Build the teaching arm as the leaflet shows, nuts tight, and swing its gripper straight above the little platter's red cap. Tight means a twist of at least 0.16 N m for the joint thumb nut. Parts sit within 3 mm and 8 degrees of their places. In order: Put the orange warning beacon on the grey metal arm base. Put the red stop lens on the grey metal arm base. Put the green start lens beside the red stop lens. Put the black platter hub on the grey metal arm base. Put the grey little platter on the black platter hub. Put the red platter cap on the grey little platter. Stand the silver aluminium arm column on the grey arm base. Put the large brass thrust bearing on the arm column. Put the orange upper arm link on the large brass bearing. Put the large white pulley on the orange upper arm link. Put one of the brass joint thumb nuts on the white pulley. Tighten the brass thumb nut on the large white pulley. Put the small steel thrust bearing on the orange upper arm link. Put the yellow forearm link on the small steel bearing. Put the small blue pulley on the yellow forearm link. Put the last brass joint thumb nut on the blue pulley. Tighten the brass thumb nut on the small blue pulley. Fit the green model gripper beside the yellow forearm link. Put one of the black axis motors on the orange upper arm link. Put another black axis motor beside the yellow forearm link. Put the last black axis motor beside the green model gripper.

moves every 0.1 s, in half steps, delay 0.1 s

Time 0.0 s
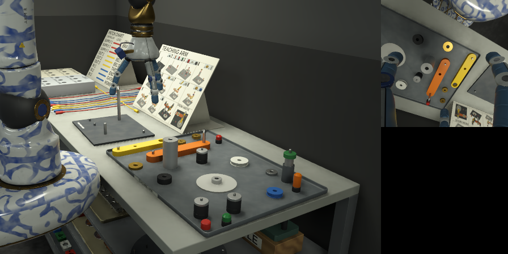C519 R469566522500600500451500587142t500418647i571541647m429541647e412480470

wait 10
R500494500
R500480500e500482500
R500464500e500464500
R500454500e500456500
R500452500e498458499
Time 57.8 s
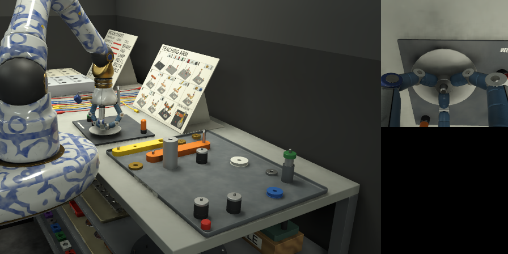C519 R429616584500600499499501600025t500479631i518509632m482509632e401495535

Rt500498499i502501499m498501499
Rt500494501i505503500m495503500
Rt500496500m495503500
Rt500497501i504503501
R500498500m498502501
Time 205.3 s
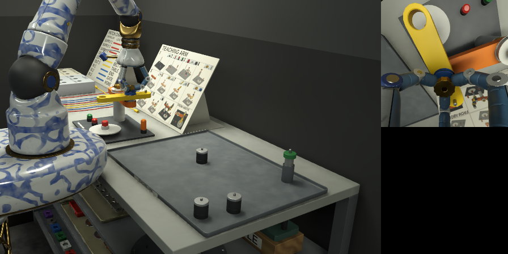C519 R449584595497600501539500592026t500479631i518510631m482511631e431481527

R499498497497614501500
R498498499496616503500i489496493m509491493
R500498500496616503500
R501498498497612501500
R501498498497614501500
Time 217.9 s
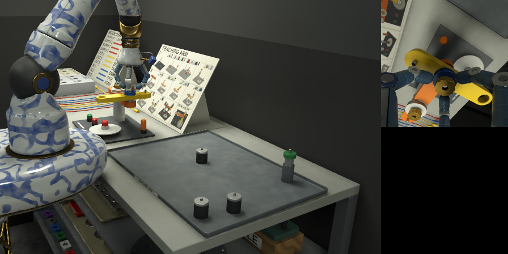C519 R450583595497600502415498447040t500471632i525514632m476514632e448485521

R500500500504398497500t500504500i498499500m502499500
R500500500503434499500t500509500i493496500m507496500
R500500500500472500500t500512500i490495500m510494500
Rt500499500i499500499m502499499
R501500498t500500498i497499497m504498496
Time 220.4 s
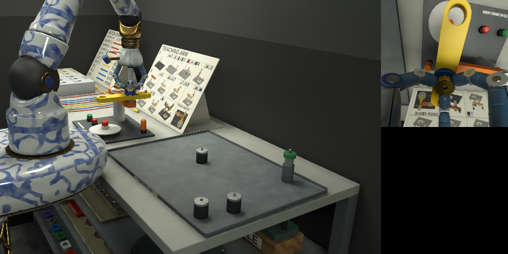C519 R449584595497600501496498600026t500479632i518510632m481511632e433481526

R498498499497614501500
R501500498496614503500
R501500498496612503500
R501498498497614501500
R500498500497614501500
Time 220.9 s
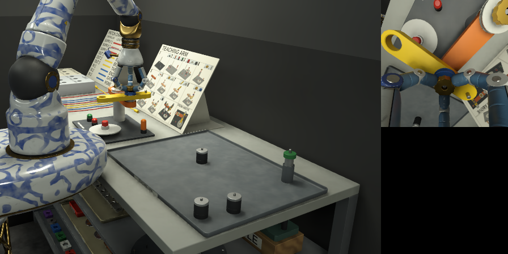C519 R449584595497600501586502551026t500479632i518510631m481510632e428481528

R500498500497614501500
R501498498497614501500
R501498498497610501500
R501498498499584502500t500509495i487495492
R500498500499558502500
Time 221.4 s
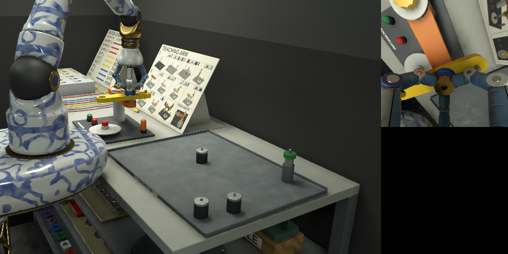C519 R449584595497600501591503458026t500479632i518510631m481510632e422481530

R500498500500546500500
R499498497498542499500t500507495i490496493m511494493
R499498497497542501500t500506496i491496495m509495494e485502506
R500498500499542502500
R500498500500542500500t500506497i492497496m509495495
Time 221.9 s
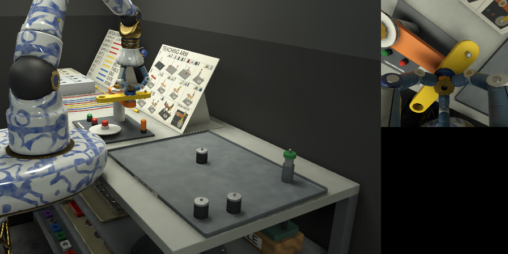C519 R449584595497600501554503416026t500479632i518511631m481510632e419482531

R501498498500542500500
R501498498497542501500
R500498500497542501500t500507496i490497494m510493493
R500498500500544500500t500508495i488497493m510491492
R500498500500544500500t500509495i487496492m511489491
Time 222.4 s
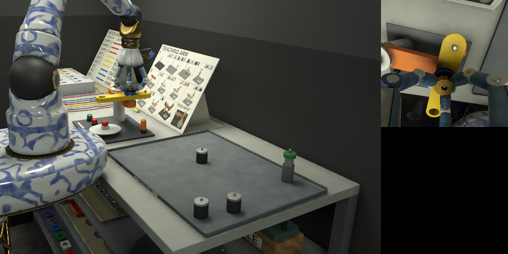C519 R449584595497600501521502402026t500479632i519509631m482512632e416482532

R501498498499544502500
R500498500499542502500i486497493
R501498498498532499500i486498493m509488492
R501498498498520499500
R502498501500516500500
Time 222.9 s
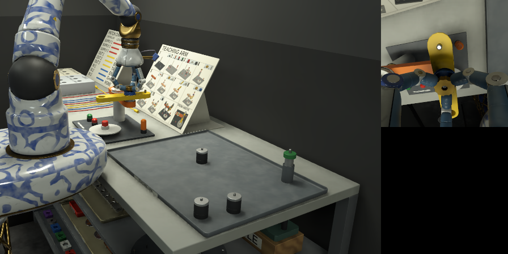C519 R449584595497600502481501402025t500480631i519508631m483514632e414482533

R500500500500498500500i486500493m509486492
hold
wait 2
Ri486500492m509486491
R500498500500502500500
R500498500500510500500
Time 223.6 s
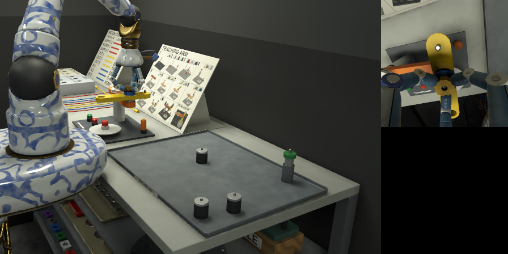C519 R449584595497600501479501402025t500480631i518509631m483513632e414483533

R502498501500516500500m508485491
hold
hold
Rt500507496i487499493m510487492
R500496500t500504498i493499497m505494497
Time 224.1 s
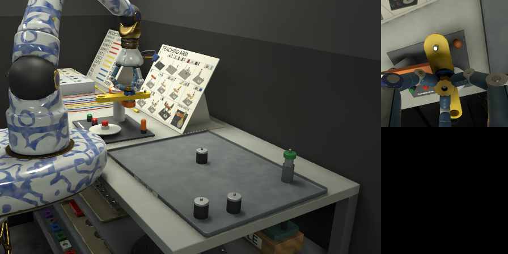C519 R449584595497600502473501404025t500480631i518509631m482512632e413483533

R500494500t500499500i499500500m501500500
Ri501500500m500501500
Rt500498499i501501499m499500499
Rt500498499i501501499m498500499
Rt500497500i502502499m497501499
Rt500495501i505504501m495502500
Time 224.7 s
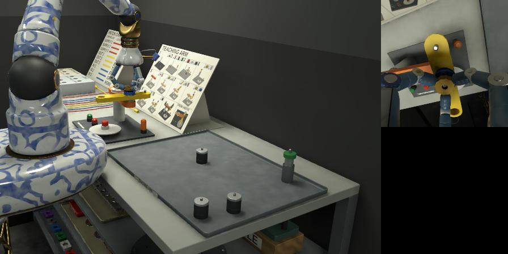C519 R449583595497600502473501404031t500477631i520510631m480513632e413482533

Ri504503501m496501500
R501500498t500497501
R501498498i501501501
R500484500
R504472497500498500500t500498500i502502500m499500500
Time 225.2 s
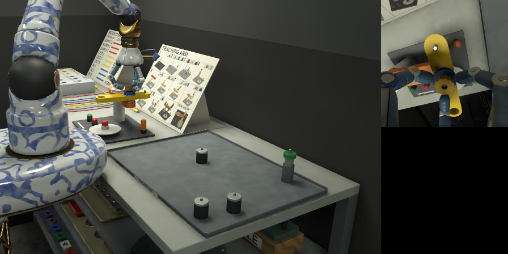C519 R449583595497600501472501404040t500472632i525513632m476515632e413482533

R524474481500486500500
R551482461500470500500i501501500
R576490444501446498500
R591500433501428498500
R598506428501418498500
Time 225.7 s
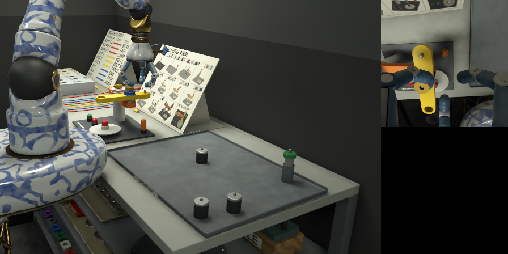C519 R462578586498600502503502400043t500470632i526515632m475515632e418479527

R598510428501416498500
R599510426501416498500
R599510426501416498500
R599510426499416497500
R599510426499414497500
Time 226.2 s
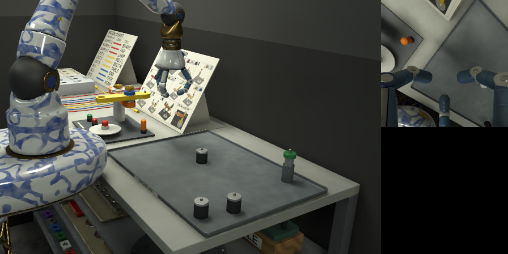C519 R485580568497600502566503425043t500470632i526515632m475515632e433478521

R598510428501416498500
R599510426501416498500
R598510428501416498500
R599510426502414496500
R599510426502414496500
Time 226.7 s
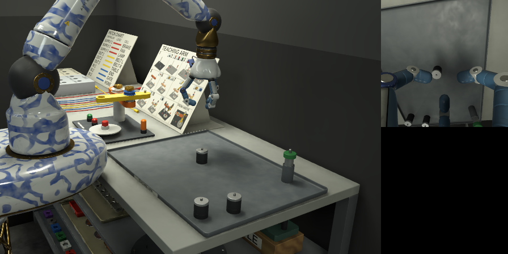C519 R512583548498600501600502495043t500470632i526515632m475515632e449482515

R599510426501416498500
R599510426499416497500
R599512426499416497500
R596510427501416498500
R599512426501414498500
